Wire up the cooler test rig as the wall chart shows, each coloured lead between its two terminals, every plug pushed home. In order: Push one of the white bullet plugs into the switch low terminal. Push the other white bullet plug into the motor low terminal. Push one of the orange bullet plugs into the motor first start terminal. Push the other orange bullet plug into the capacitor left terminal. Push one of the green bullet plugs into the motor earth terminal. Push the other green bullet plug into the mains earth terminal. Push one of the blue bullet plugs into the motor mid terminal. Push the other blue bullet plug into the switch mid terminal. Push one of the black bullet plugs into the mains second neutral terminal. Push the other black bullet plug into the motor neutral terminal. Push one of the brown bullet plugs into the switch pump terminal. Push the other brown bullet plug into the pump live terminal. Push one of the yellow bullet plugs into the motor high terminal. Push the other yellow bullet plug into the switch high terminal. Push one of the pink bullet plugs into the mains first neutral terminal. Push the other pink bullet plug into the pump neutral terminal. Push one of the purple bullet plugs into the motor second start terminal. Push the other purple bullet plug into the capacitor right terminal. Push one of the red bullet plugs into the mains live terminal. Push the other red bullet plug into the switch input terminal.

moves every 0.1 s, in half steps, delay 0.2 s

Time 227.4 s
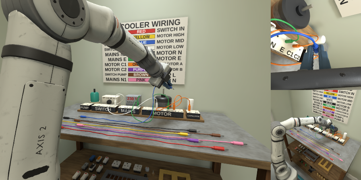C508 R544519424555558560559422522010e467475308

R460500524511500540500
R463500523509502539500
R463500523509504539500
R466500525512506538500
R470500523512508538500
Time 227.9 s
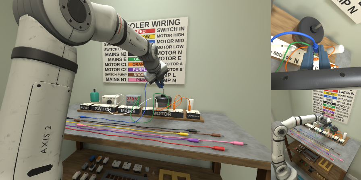C508 R534519430534568565582445515010e469476311

R474498523513510536500
R478500520513512536500
R479498518513512534500
R483500516513512534500
R485514515514516533500
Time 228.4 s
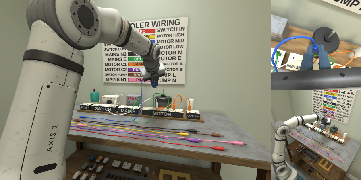C508 R527519436517569570597474502010e471477314

R487532511515520531500
R491562509511520522500
R496586503507518513500
R497588496502512505500
R496572486500506500500
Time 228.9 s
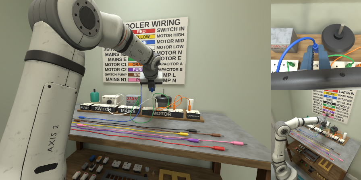C508 R524528439512564576599499485010e471477315

R495546479
R495526475
R497508480
hold
hold
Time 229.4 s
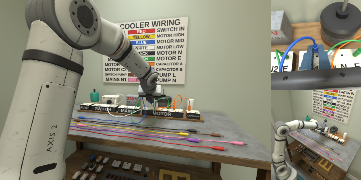C508 R523541435515564576598500481010e471477314

hold
R500500500
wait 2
R500504500
R501508498
R501512498
R501512498
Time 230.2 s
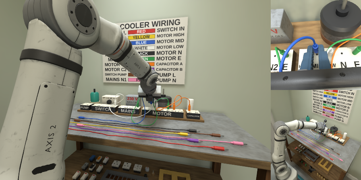C508 R523542435515564576598500481010e470477314

R500512500
R500512500
R498512499
R500514500
R500516500
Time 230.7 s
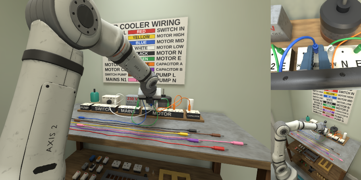C508 R523544434515564576598500481010e471477314

R500518500
R500518500
R500522500
R500526500
R500528500496500503500
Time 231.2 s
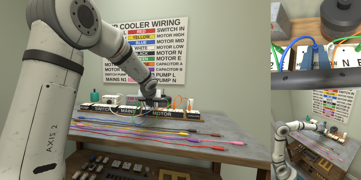C508 R523546434515563576598499481010e471477315

R500526500
R502502501500500500500
R502502501497500501500
hold
hold
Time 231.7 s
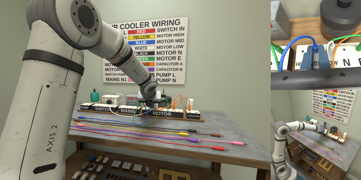C508 R523547434515562577598500481010e471477315

hold
hold
R500500500497500501500
R500498500
hold
hold
